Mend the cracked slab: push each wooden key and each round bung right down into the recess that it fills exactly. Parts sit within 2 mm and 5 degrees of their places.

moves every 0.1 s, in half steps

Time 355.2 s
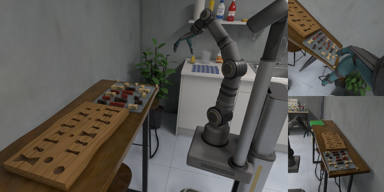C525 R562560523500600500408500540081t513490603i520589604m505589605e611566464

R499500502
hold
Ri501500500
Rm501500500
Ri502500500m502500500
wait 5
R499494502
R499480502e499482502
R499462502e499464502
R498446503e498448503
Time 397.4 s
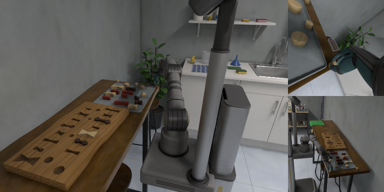C525 R529637588500600500476500597008t513530604i520551605m505550605e543579486

R472404466
R450410436499496502500
R434436409498494503500
R420466389497494505500
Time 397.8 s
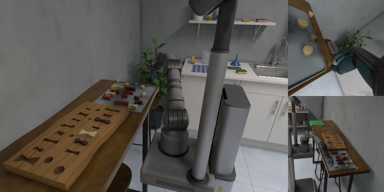C525 R522623580499600500474500597008t513530603i520551605m505550604e541569478

R411484381499492506500
R408496379499492506500
R406500378497492505500
R407504376496492507500
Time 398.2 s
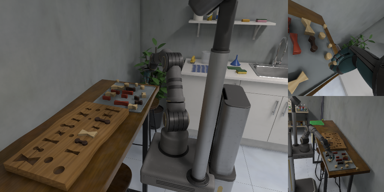C525 R508622561496600500470499595008t513530603i520551605m505550604e539558463

R410504376496492507500
R411504374496492507500
R412502377497494505500
R411500379497494505500
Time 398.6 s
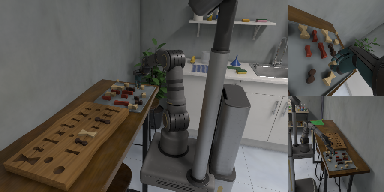C525 R494622541492600498466499594008t513530603i520551605m504550604e538553449

R409500382497492505500
R409500382497492505500
R410500380496492507500
R410498380496492507500
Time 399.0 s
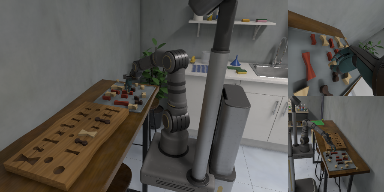C525 R479622522489599496463499593008t513530603i520551605m504550604e538551439

R409498382497492505500
R408500379497492505500t500512496i498492498
R409502378497492505500
R408504375496492507500
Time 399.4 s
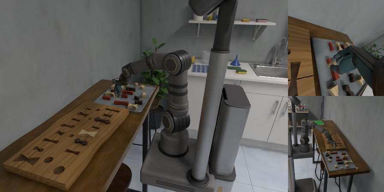C525 R465622502486599495459499591008t513530604i520551605m504550604e539551432

R408502375496492507500
R407502376495492504500
R409502378497492505500
R407504376497492505500
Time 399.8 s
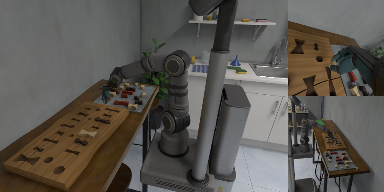C525 R450622482484598492455500589008t512530604i520551605m504550604e538551431

R413508378496494507500
R424516394496494507500
R440520418
R461518450
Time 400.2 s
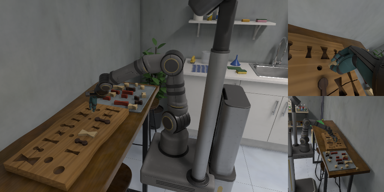C525 R438624465482598490452500588008t512530604i520551605m504550604e534551434

R480510476499498502500
hold
hold
hold
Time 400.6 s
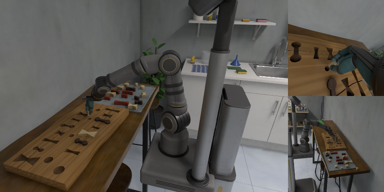C525 R435626461481598490451500587008t512530604i520551605m504550604e532551436

hold
R499500502
hold
R501508498501500503500
R503522492505502508500
R505528489505502510500i498492497m501494498
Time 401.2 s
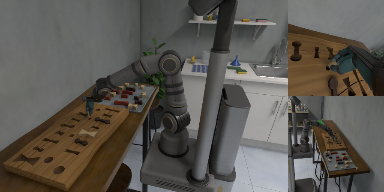C525 R435627461479597491452498588008t512530604i520551605m504550604e532551436

R504526490
R502518497503500502500
R500510500502500497500
R499506502506500490500
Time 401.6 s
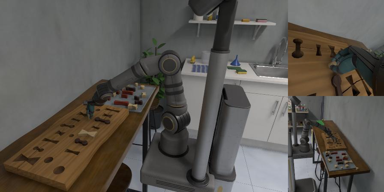C525 R436630460478597493452495588008t512530604i520551605m505550605e532552436

R496502500511500483500
R492502497513500475500
R490502496515500472500
R492502495513500475500
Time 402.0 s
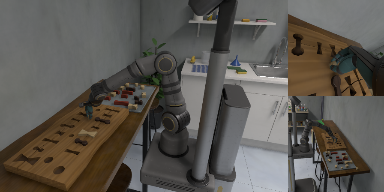C525 R435631460490600500452495587008t512530604i519551605m506550605e528553439

R495502497511500483500
hold
hold
hold
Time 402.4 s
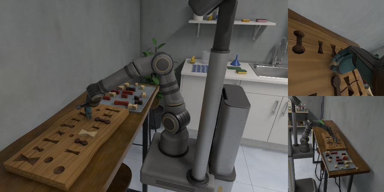C525 R435631460495600503451495587008t512530604i519551605m506550605e525554441

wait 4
R501502503t503513496
hold
hold
hold
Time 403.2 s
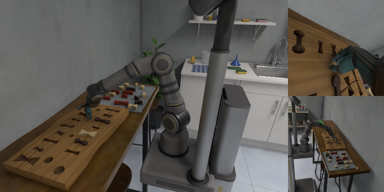C525 R435631460495600503451495587008t513530604i519551605m506550605e525554441

hold
R500502500t501507498i499496499m500497499
R498504499t499500500i500499500m500499500
Rt500499500i500501500m500501500
R500498500498500499500t500498500i500502500m500502500
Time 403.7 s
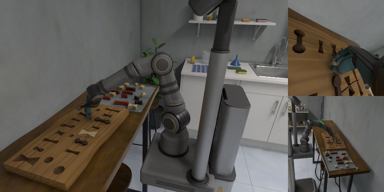C525 R435632460496600503451495587011t512528604i520552606m506551605e524554441

R499486502496500495500t500498500i500502500m500503500
R497474508494500491500t500498500i500503500m500503500
R489478521494500491500t500493500i500506500m500507500
R482488536i500505500
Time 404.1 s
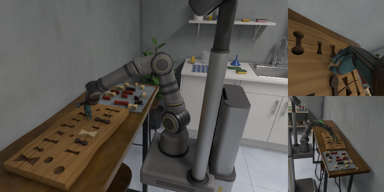C525 R435629460499600501451499587017t512525604i520555605m506555605e524554442

R483504534
R489514521
hold
Rt501500500
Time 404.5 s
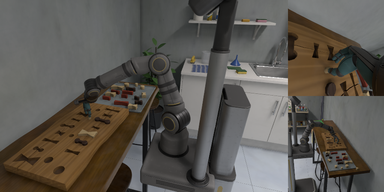C525 R433630464500600500451500587027t512520604i520559605m506559605e522555444

Rt501500500
hold
hold
R503488514502496501500t502496501i500504500m500504500
R511470528502492501500t502495501
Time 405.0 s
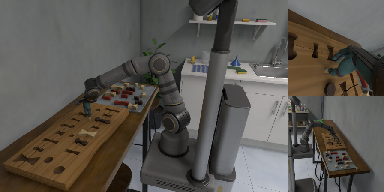C525 R433629465500600500450500587030t513518605i520561606m506561605e522555444

R527460559502482501500
R547462588500472500500t500499500
R560476612500464500500
R568488625500460500500
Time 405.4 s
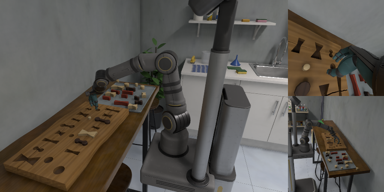C525 R440624478500600499438501578035t514515605i520563606m506563605e530552441

R575494626500458500500
R581496623502456501500t499500500
R586498619502456501500
R590500617503456502500
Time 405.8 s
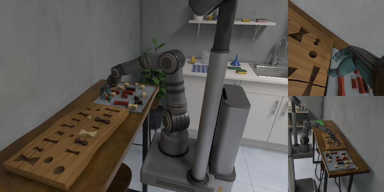C525 R453624497500600499421501561035t513515605i520563606m506563605e535551440

R593500612502456501500
R598498608502456501500
R601498603502454501500
R603498599502454501500e528514565
